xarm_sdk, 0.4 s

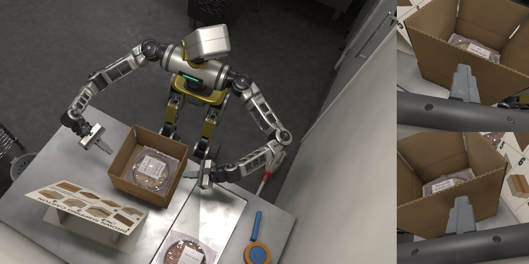R 549 -178 199, 15 85 -50, 98 -17 0, 0. L 514 154 198, 22 -84 -50, -97 -25 0, 0. Base. Camera 957 289 1562, -43 -11 -90, -38 92 7
right.set_servo_cartesian([548.6, -178.2, 198.9, 179.7, -60.1, 80.2])
right.set_gripper_position(0)
left.set_servo_cartesian([514.4, 154.1, 197.6, -179.7, -60.0, -75.6])
left.set_gripper_position(0)
base.move(0.0, 0.0, 0.0)

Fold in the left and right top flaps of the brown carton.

right.set_servo_cartesian([560.4, -143.4, 182.8, 179.0, -61.5, 81.9])
left.set_servo_cartesian([525.8, 120.4, 181.8, -179.0, -60.8, -81.5])
left.set_gripper_position(3)
base.move(-0.1, -0.1, 0.0)
